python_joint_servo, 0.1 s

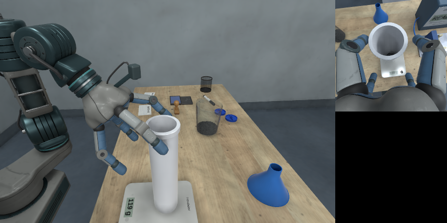R joints 19 121 -3 95 -43 52 133, 7 -430 1162, -6 -59 -81, -63 65 -42, 141, tips 0 -82 157, 82 0 158, 0 78 158, -77 0 158. Torso joints 573. Camera -311 -481 1421, 87 -2 -50, -3 -100 -3
arm.servo_j([0.340, 2.120, -0.052, 1.663, -0.746, 0.913, 2.328])
arm.gripper.move(0.141)
arm.move_thumb(0.000, -0.082, 0.157)
arm.move_index(0.082, 0.000, 0.158)
arm.move_middle(0.000, 0.078, 0.158)
arm.move_ring(-0.077, 0.000, 0.158)
torso.move(0.573)

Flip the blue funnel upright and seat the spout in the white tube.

arm.gripper.move(0.139)
arm.move_thumb(0.000, -0.079, 0.157)
arm.move_index(0.079, 0.000, 0.157)
arm.move_middle(0.000, 0.079, 0.157)
arm.move_ring(-0.078, 0.000, 0.157)
